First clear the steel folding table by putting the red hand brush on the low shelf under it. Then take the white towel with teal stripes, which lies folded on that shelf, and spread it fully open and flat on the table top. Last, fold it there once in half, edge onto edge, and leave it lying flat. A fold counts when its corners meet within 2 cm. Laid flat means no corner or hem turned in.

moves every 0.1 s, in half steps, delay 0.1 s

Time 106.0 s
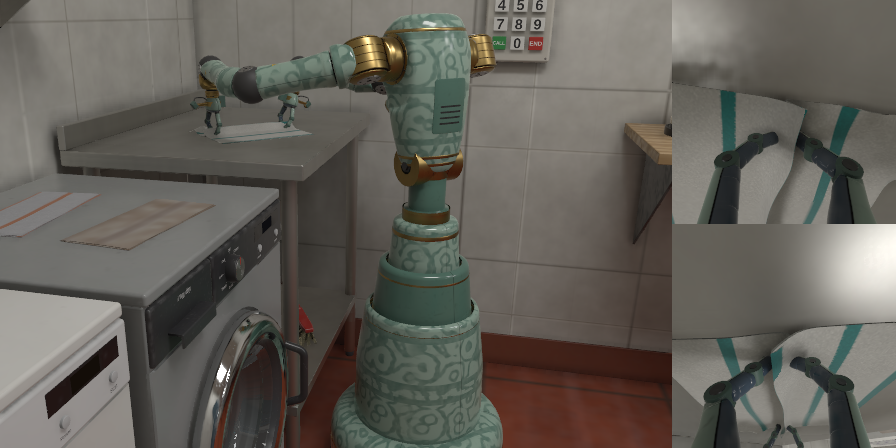C518 R466584722474594480560500420007t500489594i500506594e539549714 L421584692500600500434500575006t500510594i500494594e456546638

Ri500493498 Lt500496499i500507498
Rt500505499 Lt500495499
Ri500493497
Li500507497
R504504498i500492497 Li500508497
Rt500505499 Lt500494499
R505504497
hold
Rt500506499 Lt500494498
Rt500508497i500488494 Lt500491497i500512494
Rt500516492i500478486 Lt500484491i500522485
Rt500522486i500471476 Lt500478486i500529476
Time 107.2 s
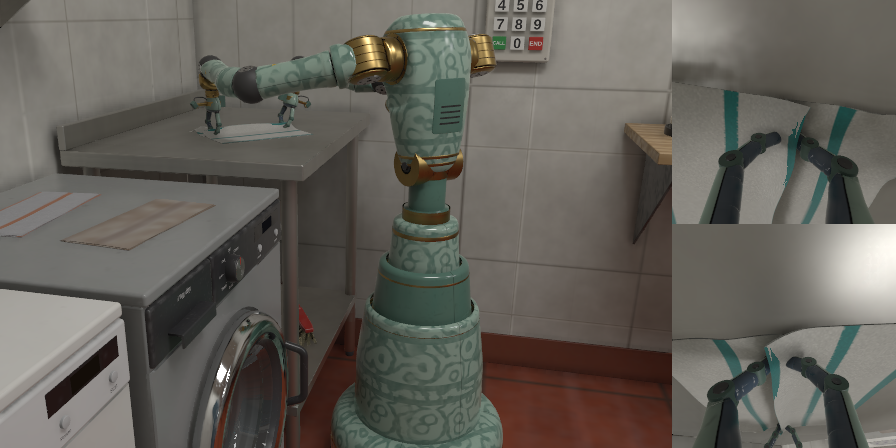C518 R466584722474594480560500420003t500491594i500505595e539549714 L422584692500600500434500575003t500508595i500494595e456546638

Li500529476
R504498500t500518488 L502498499
R504482500t500518489 L502482499i500528477
R504462500 L502462499
R505446497 L503444496
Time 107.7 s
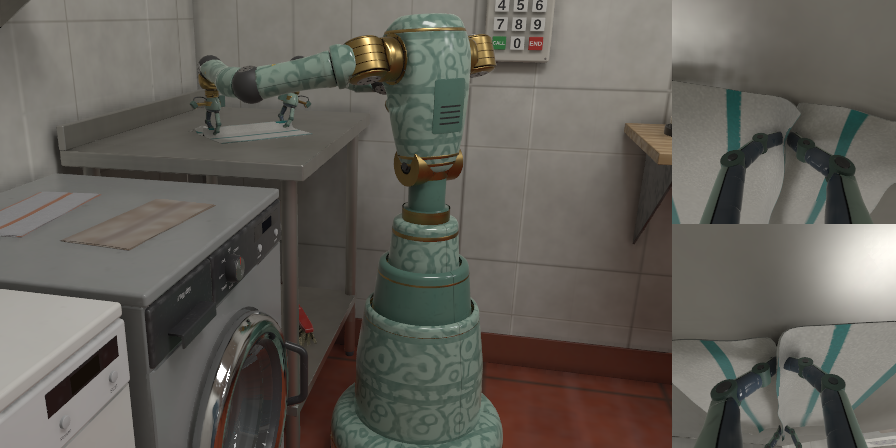C518 R466582722474595480560500420000t500494593i500502593e539548715 L421582692500600500434500575000t500506594i500496594e455545638

R507438496 L504438495
R507432496t500518488e497460508 L504432495e497470506
R507428496 L504426495e497466508
R507424496 L504422495e499460507
R509420495 L504422495e499456512
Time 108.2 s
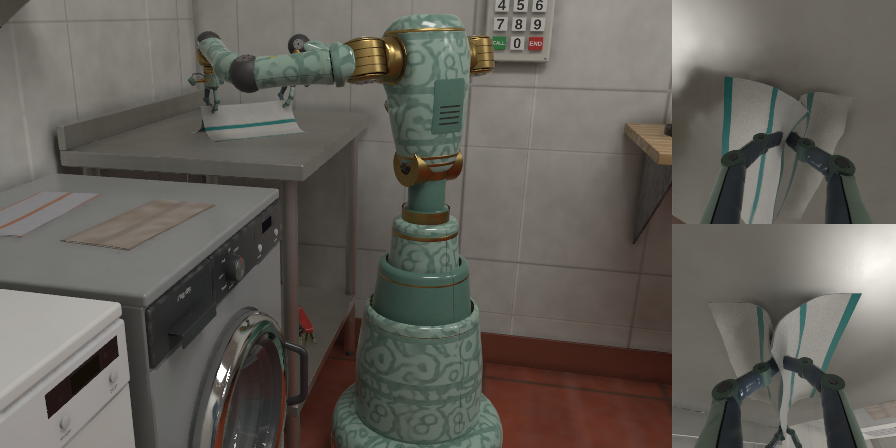C518 R467565721474595480560500420000t500494593i500502594e538538717 L421565691500600500434500576000t500506594i500497594e454536639

R509420495 L504422495e500452513
R509426495 L506426495e501450511
R507454496 L504452495t500481487
R505482497
hold
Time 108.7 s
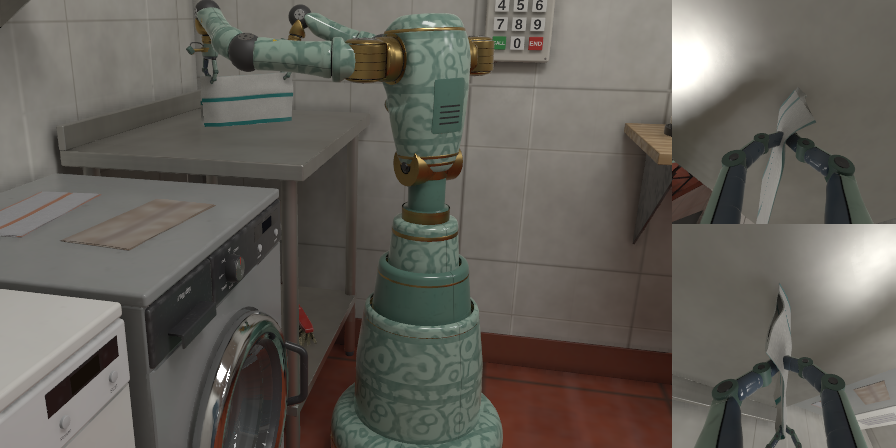C518 R467549721474594480560500420000t500494593i500502594e537529716 L422549690500600500434500575000t500506594i500497594e454527640

L504498500
hold
hold
R506500499
hold
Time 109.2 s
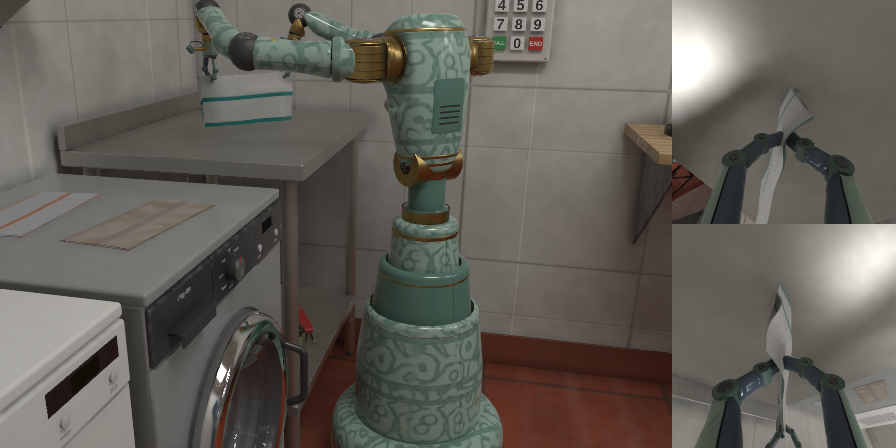C518 R467549721474594480560500420000t500494593i500502594e537529716 L422549690500600500434500575000t500506594i500497594e454527640

R506500499
hold
hold
Li500527477
hold
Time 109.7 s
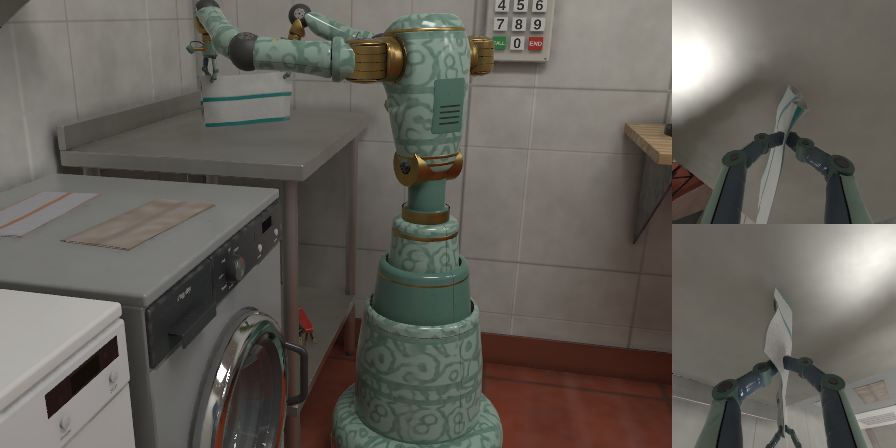C518 R467549721474595480560500420000t500494593i500502594e537529716 L422549690500600500434500576000t500506594i500497594e454527640

hold
hold
hold
Lt500481487
Li500527476
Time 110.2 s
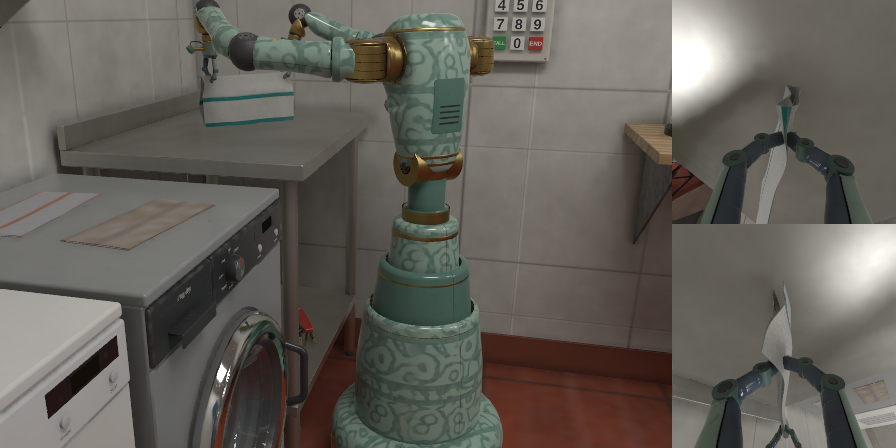C518 R467549721474595480560500420000t500494593i500502594e537529716 L422549690500600500434500575000t500506594i500497594e454527640

hold
hold
hold
hold
hold
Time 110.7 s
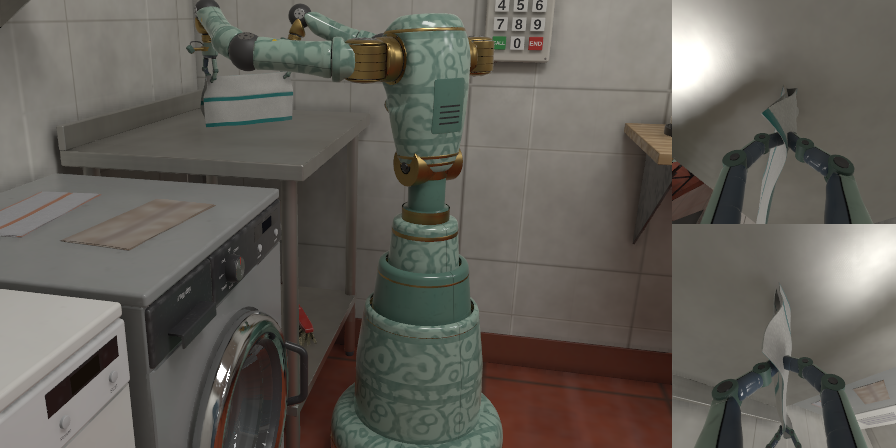C518 R467549721474595480560500420000t500494593i500502594e537529716 L422549690500600500434500575000t500505594i500497594e454527640

hold
hold
hold
hold
hold
hold
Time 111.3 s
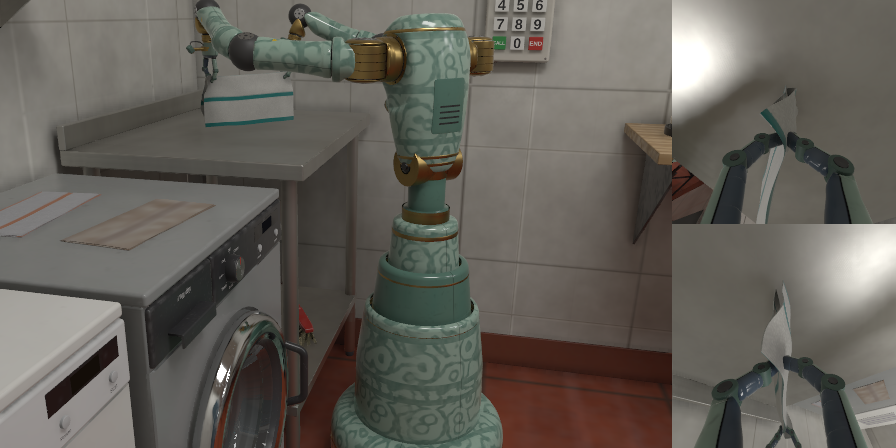C518 R467549721474594480560500420000t500494593i500502594e537529716 L422549690500600500434500575000t500505594i500497594e454527640

hold
hold
hold
hold
hold
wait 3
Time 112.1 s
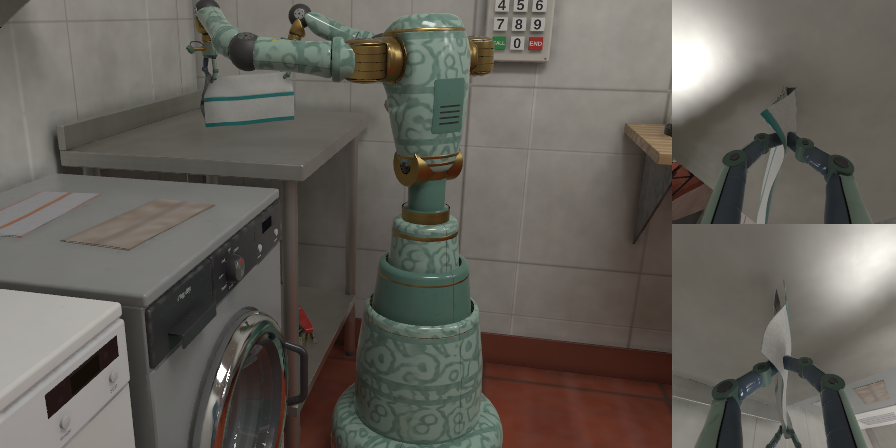C518 R467549721474594480560500420000t500494593i500502594e537529716 L422549690500600500434500575000t500505594i500497594e454527640

hold
hold
hold
hold
Li500528475
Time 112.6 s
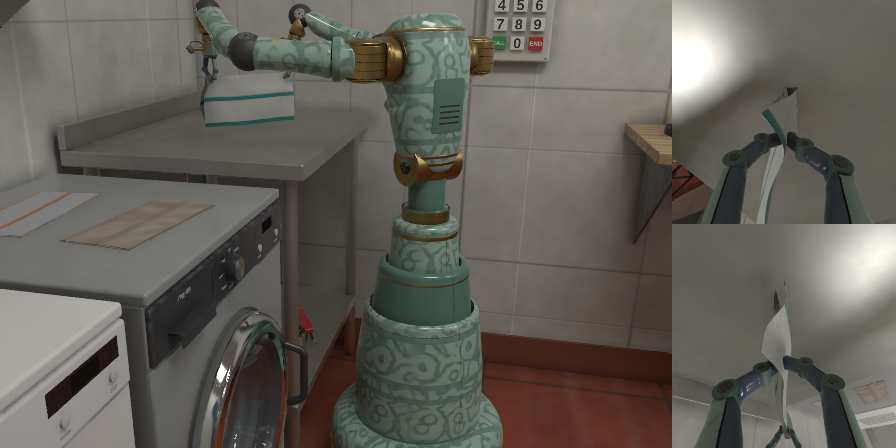C518 R467549721474594480560500420000t500494593i500502594e537529716 L422549690500600500434500575000t500505593i500497595e454527640

hold
hold
hold
hold
hold
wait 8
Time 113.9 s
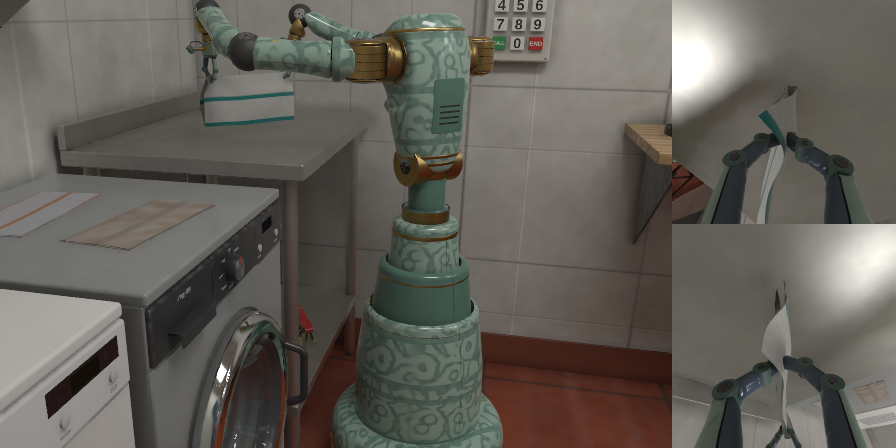C518 R467549721474594480560500420000t500494593i500502594e537529716 L422549690500600500434500575000t500505593i500497595e454527640

hold
hold
hold
hold
hold
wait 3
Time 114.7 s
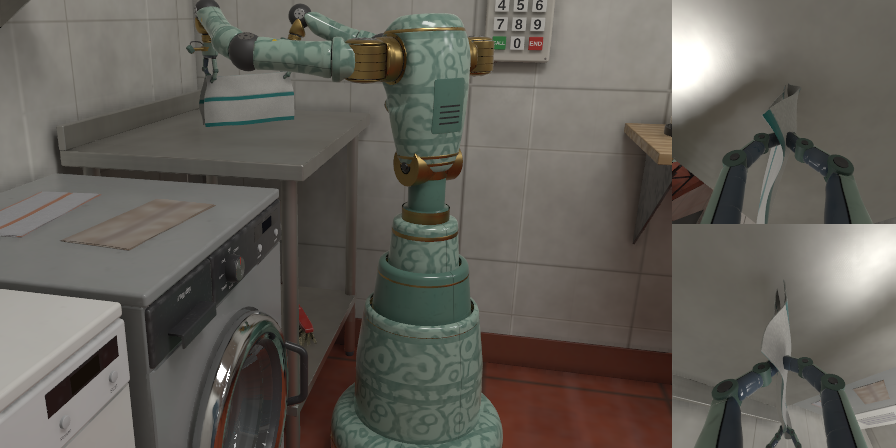C518 R467549721474594480560500420000t500494593i500502594e537529716 L422549690500600500434500575000t500505593i500496595e454527640

hold
hold
hold
hold
hold
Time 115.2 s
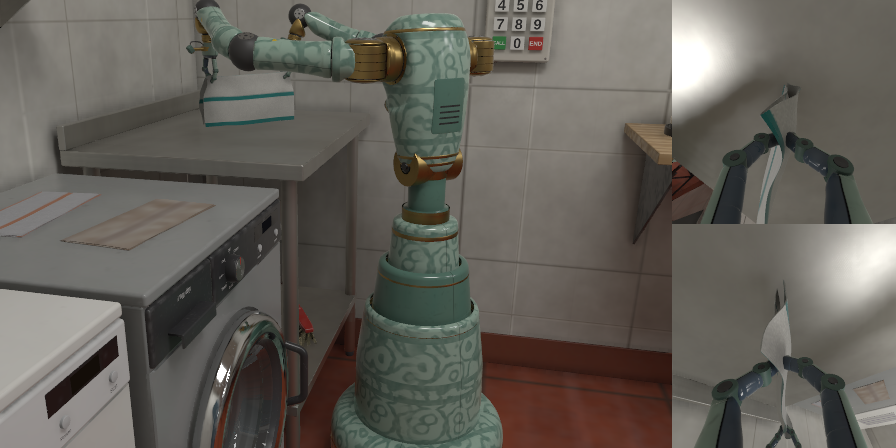C518 R467549721474594480560500420000t500494593i500502594e537529716 L422549690500600500434500575000t500505593i500496595e454527640

hold
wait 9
R515502481514500509500e520516530 L512504480514500509500
R525508460524500517500e539536550 L522510459524500517500
R533518447527500518500e540544542 L529514447528500519500
R532520445527500518500 L531516446527500518500
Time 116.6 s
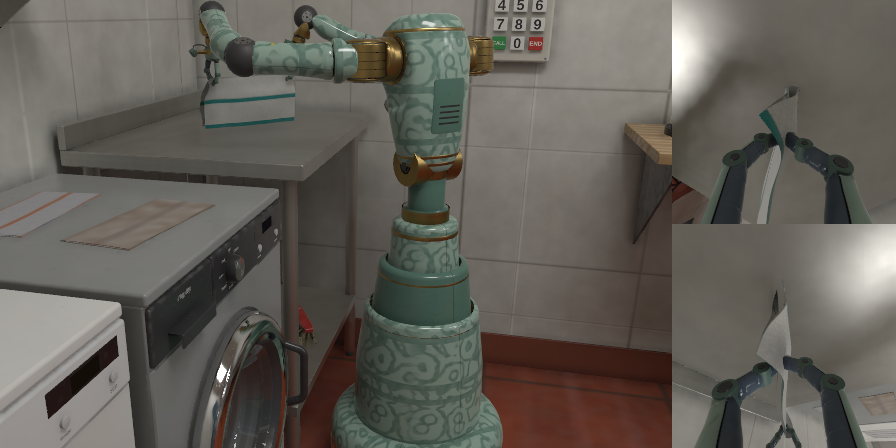C518 R471551715465594494559517421000t500494593i500502594e544536724 L425551684491599514435483574000t500504593i500496595e454530624

R531526446523500515500 L532524448523500515500
R532530448519500515500i500473477 L532530448520500512500
R532534448515498512500 L532536448517500511500
R532538450514498511500 L532538450514500511500
R531540450513500507500 L533540451513500507500i500529474
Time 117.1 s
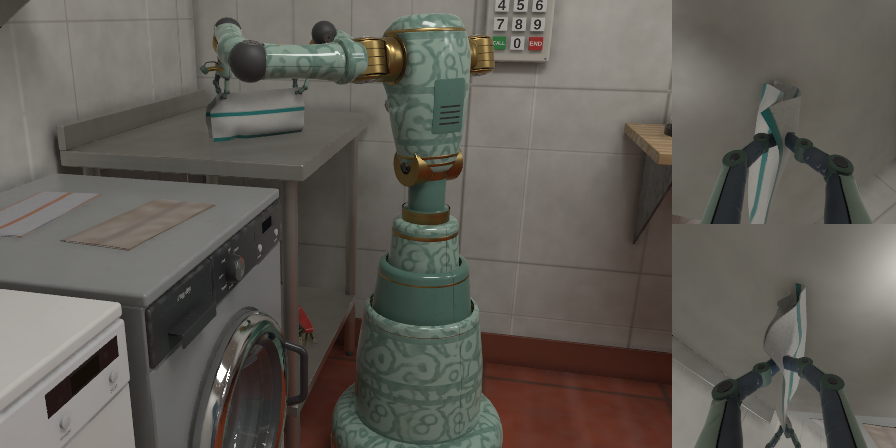C518 R478560701454588510556538426000t500494593i500502594e549545727 L432559670479593531438463569000t500504593i500496595e463529598

R532542452509500504500t500519488i500473476 L533542451510500506500
R531542455506500503500 L531540455507500505500
R531540459506500503500 L530538458505500504500
R529538460 L529538460504500503500e534492462
R527538461504500503500 L530538462
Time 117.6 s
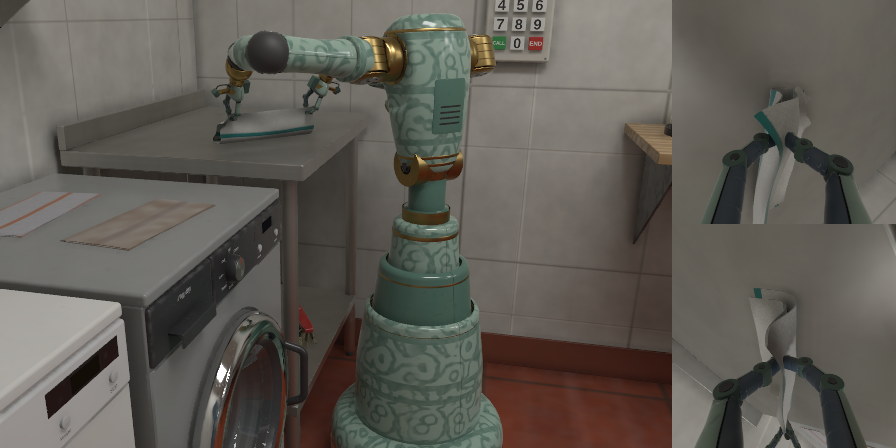C518 R486571689451586516555544429000t500494593i500502594e550552725 L440571659475590537440456567000t500504593i500496595e474524584

R525538460i500472475 L529538465503500501500
R524538463 L527538466
R524536463 L527536466
R523534466 L526534468
R516522478 L519522479
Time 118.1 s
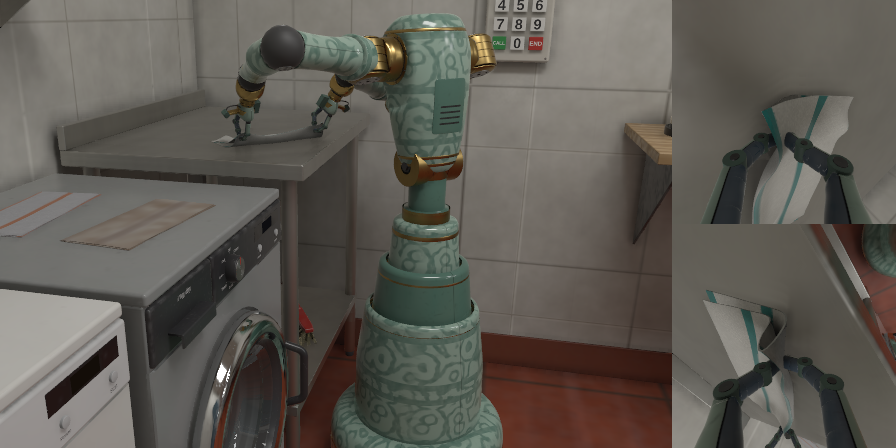C518 R492581679450585516554545429000t500494593i500502594e550559722 L447581650475589538440455566000t500504593i500496595e481521578

R507508492
hold
Rt500519487
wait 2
R502498499
R500498500 L502498499
hold
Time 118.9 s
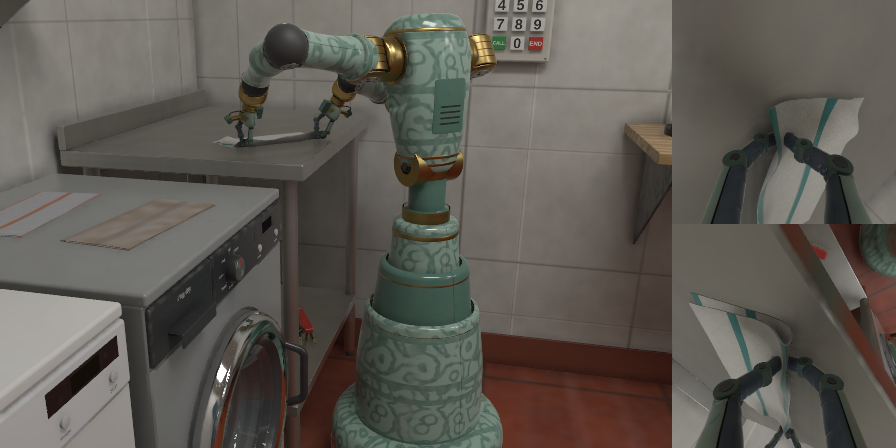C518 R492582679450585516554545429000t500494593i500502595e550559721 L447582649475589538440455566000t500504593i500496595e482521578

hold
hold
hold
hold
hold
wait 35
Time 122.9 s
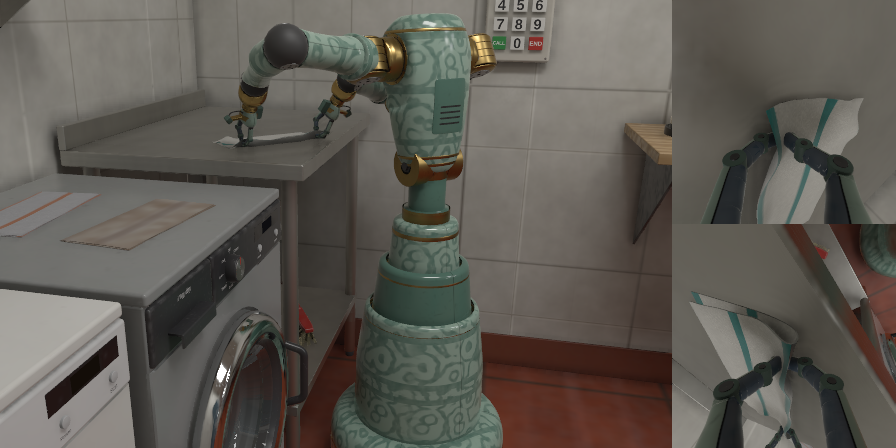C518 R492582679450585516554545429000t500495593i500503595e550559721 L447582649475589538440455566000t500504593i500496595e482521578

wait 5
R503498496 L503498496
R506496495t500515491i500476480 L506496495t500487492i500525480
R508496494t500500499i500494495 L508496494t500501500i500507495
R506496495t500486503i500515502 L506496495t500516503i500486501
R505496493t500482503i500520502 L505496493t500519503i500481501
R505494493t500482502i500522501 L505494493t500519502i500479501
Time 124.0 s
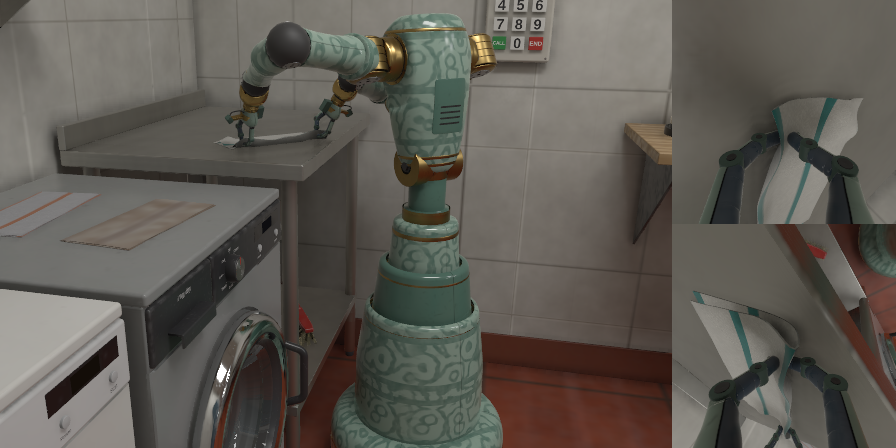C518 R493582677450585516554545429017t500484596i500512596e549559721 L448582647475589538440455566018t500516596i500488596e483520577

R507496492t500491500i500512500 L508494494t500508501i500488501
R508496494t500498500 L508496494i500496500
R506496495 L506496495
R504492495497500499500 L504492495497500499500t500499500
R502476499490500494500 L502476499490500494500
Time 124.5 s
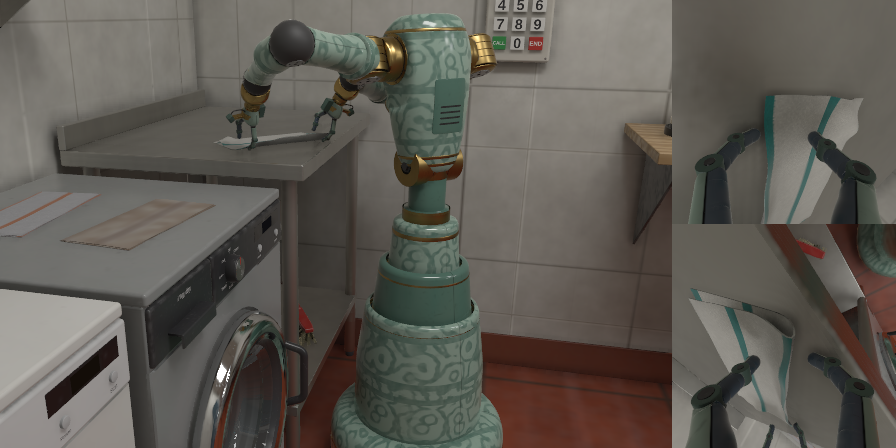C518 R494581676450585516554545429037t500476596i500524596e549559720 L449580646475589537440455566037t500524596i500476597e485519576

R500460504480500488500 L500460504480500488500e479502515
R497454511476500483500e496478509 L497454511476500483500e465508525
R489454514476500483500e495468512 L493454517476500483500e456512532
R480456522477500485500e494468510 L490456528477502485500
R471460531477500487500 L483458540479500486500
